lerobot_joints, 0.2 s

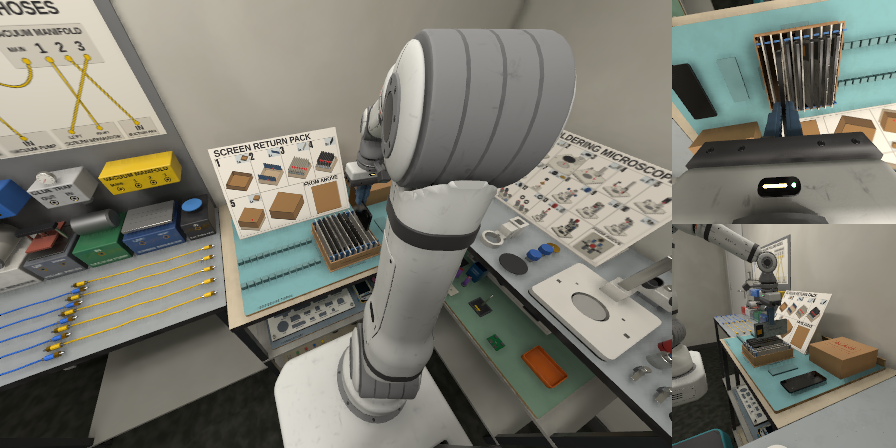R joints 24 4 115 6 60 -24, 441 -150 178, 5 8 -100, 5 100 8, 6. Torso joints 380. Base. Head -23 46. Camera -2 119 612, 64 -27 -72, -39 -92 0
{"j1.pos": 24.2, "j2.pos": 3.7, "j3.pos": 115.3, "j4.pos": 5.9, "j5.pos": 60.3, "j6.pos": -24.1, "grip.pos": 5, "t1.pos": 380.0, "forward.pos": 0.0, "left.pos": 0.0, "turn_left.pos": 0.0, "pan.pos": -22.9, "tilt.pos": 46.4}

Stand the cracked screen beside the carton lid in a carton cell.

{"j1.pos": 22.1, "j2.pos": 4.0, "j3.pos": 116.0, "j4.pos": 2.4, "j5.pos": 60.2, "j6.pos": -22.7, "grip.pos": 0, "t1.pos": 380.0, "forward.pos": 0.0, "left.pos": 0.0, "turn_left.pos": 0.0, "pan.pos": -22.9, "tilt.pos": 46.4}
